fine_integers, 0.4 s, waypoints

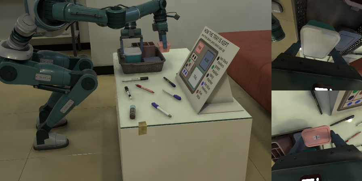R 585 -218 566, 10 -2 -99, -12 -99 0, 85. L 440 -101 511, -4 -34 -94, 99 -12 0, 95. Base. Camera 98 -1791 988, 19 90 -38, 97 -22 -4
58515,-21760,56570,31222,-1818,1600,8521,44027,-10147,51072,21601,19069,-3796,9521,0,0,0

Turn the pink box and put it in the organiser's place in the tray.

58508,-21686,56616,31172,-1833,1631,7543,44025,-10175,47103,21524,19048,-3759,8541,-14,18,0
